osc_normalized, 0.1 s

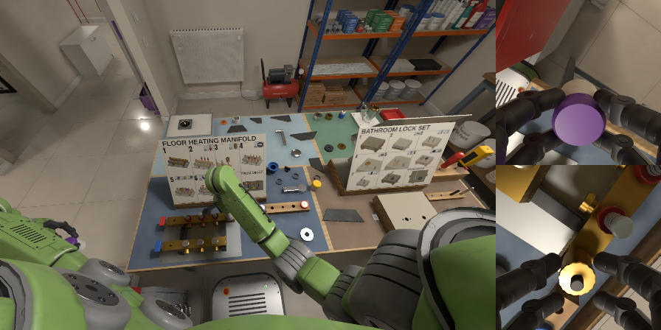R 395 47 122, 0 1 -100, 81 59 1, 25, tips 18 -21 147, 18 20 146, -18 20 147, -18 -20 147. L 300 558 208, 0 0 -100, 86 51 0, 21, tips 18 19 145, 18 -18 145, -18 -17 145, -18 18 145. Base. Head -6 54. Camera 105 -5 844, 58 -6 -81, -10 -100 0

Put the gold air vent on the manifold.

[0.000, -0.001, 0.004, 0.001, 0.000, 0.338, 0.60, 0.000, 0.000, 0.000, 0.000, 0.000, 0.000, 0.000, 0.000, 0.000, 0.000, 0.000, 0.000, 0.000, 0.000, 0.000, 0.000, 0.000, 0.000, 0.90, 0.000, 0.000, 0.000, 0.000, 0.000, 0.000, 0.000, 0.000, 0.000, 0.000, 0.000, 0.000, 0.000, 0.000, 0.000, 0.000, 0.000]
